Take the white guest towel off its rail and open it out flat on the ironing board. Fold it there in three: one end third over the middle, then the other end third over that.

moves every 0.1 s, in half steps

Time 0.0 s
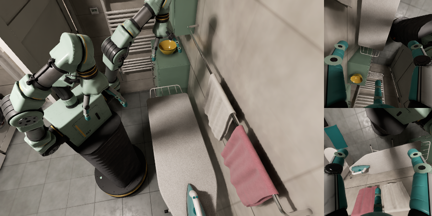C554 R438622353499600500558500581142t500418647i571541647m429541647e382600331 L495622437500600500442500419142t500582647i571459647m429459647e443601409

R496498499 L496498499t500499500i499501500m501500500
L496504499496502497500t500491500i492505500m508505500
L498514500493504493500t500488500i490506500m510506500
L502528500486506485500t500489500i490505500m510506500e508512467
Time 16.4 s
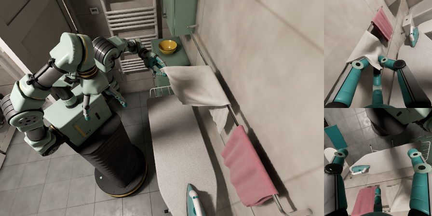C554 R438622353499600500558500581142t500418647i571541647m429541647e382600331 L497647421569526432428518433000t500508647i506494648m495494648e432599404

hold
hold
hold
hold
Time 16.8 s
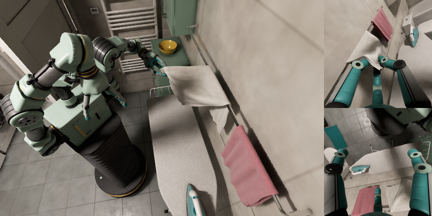C554 R438622353499600500558500581142t500418647i571541647m429541647e382600331 L497647421569526432428518433000t500508647i506494648m495494648e432599404

hold
Le523512486
Le541520475
Le552528469
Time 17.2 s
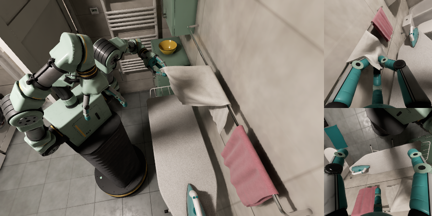C554 R437622353499600500558500581142t500418647i571541647m429541647e382600331 L497647422569526432428518433000t500508647i506494648m495494648e435600402

Le554530471
Le549530474
Le547528478
L491492503
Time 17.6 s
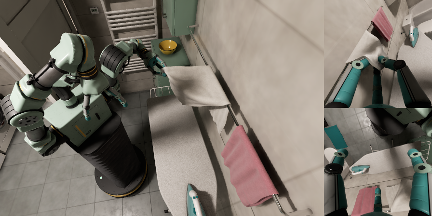C554 R438622353499600500558500581142t500418647i571541647m429541647e382600331 L497647421569526432428518433000t500508647i506494648m495494648e442604398

L484484507500498498500
L475472514502496498500
L466460520504496499500
L459450523506494499500e458484499
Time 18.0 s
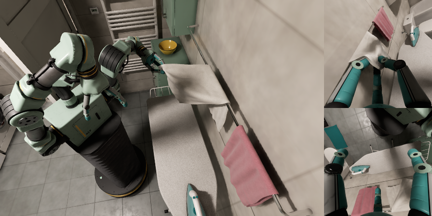C554 R438622353499600500558500581142t500418647i571541647m429541647e382600331 L494643424570526434429519432000t500508647i506494648m495494648e441604398

L457446527508494499500e452484498
L455442527509492497500
L457440527509492497500
L457440527507492497500
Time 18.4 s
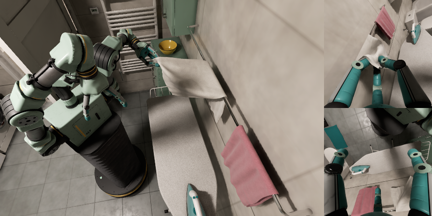C554 R437622353499600500558500581142t500418647i571541647m429541647e382600331 L488635428573529438432523430000t500508647i506494648m495494648e433601398

L457438525507494497500
L457438525506494499500
L457436525507494497500
L459436523507492497500
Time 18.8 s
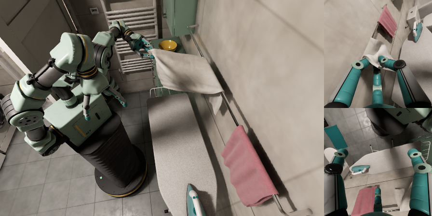C554 R438622353499600500558500581142t500418647i571541647m429541647e382600331 L481625433576531442435526429000t500508647i506494648m495494648e426599398

L460436521505492497500
L458434519505494497500
L459434515504494499500
L459434513505494497500
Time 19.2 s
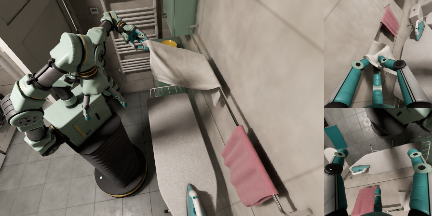C554 R438622353499600500558500581142t500418647i571541647m429541647e382600331 L476615436578531446438529427000t500508647i506494648m495494648e420598399

L458434509503494496500
L458434507503494496500
L459434505503494496500
L459436503
